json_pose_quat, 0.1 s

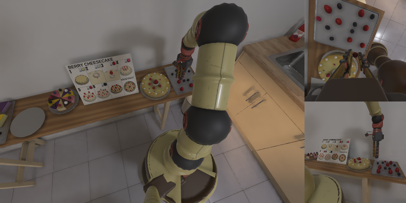R 473 -327 140, -1 0 -100, -99 -12 1, 20. Base. Camera 34 155 865, 43 -24 -87, -49 -87 0
{"arm": {"position": [0.473, -0.327, 0.140], "rotation": [0.004, 0.750, -0.662, -0.001], "gripper": 0.020}, "base": [0.000, 0.000, 0.000]}

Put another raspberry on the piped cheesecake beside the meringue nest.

{"arm": {"position": [0.514, -0.293, 0.147], "rotation": [-0.001, 0.789, -0.615, 0.001], "gripper": 0.016}}
